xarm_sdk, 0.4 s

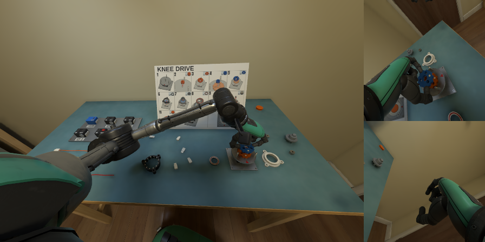R 455 -439 132, 61 -33 -71, 79 23 57, 22, tips 17 21 107, 17 73 108, 6 44 75, -10 40 66, -22 39 59. L 453 -66 74, 2 0 -100, -40 91 -1, 25, tips 17 -20 107, 17 -75 108, 7 -45 63, -10 -43 56, -22 -42 51. Base. Head 22 36. Camera 137 32 450, 67 30 -68, 37 -93 -5
right.set_servo_cartesian([454.8, -438.5, 131.6, 141.3, 23.7, 88.1])
right.set_gripper_position(195)
right.move_thumb(16.6, 21.1, 106.5)
right.move_index(16.5, 72.6, 107.9)
right.move_middle(6.2, 43.7, 74.5)
right.move_ring(-9.9, 40.4, 65.9)
right.move_little(-21.5, 39.3, 59.5)
left.set_servo_cartesian([453.4, -65.9, 73.7, -179.4, 1.2, -156.1])
left.set_gripper_position(224)
left.move_thumb(16.7, -19.7, 107.0)
left.move_index(16.7, -75.0, 108.1)
left.move_middle(6.6, -45.0, 62.6)
left.move_ring(-9.9, -43.3, 55.8)
left.move_little(-21.8, -41.9, 51.0)
base.move(0.0, 0.0, 0.0)
head.move(22.0, 35.9)

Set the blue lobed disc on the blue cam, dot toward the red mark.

right.set_servo_cartesian([454.6, -438.4, 131.8, 141.2, 23.7, 88.0])
right.move_thumb(16.5, 20.9, 106.6)
right.move_index(16.4, 72.7, 107.9)
right.move_middle(6.2, 43.7, 74.7)
right.move_ring(-9.9, 40.5, 66.0)
right.move_little(-21.3, 39.3, 59.6)
left.set_servo_cartesian([455.1, -64.5, 61.7, -179.3, 1.3, -153.7])
left.set_gripper_position(89)
left.move_thumb(15.7, -29.7, 104.1)
left.move_index(18.2, -64.8, 105.0)
left.move_middle(6.6, -45.0, 62.5)
left.move_ring(-10.0, -43.5, 55.6)
left.move_little(-21.3, -41.3, 51.1)
base.move(0.1, -0.1, 0.0)
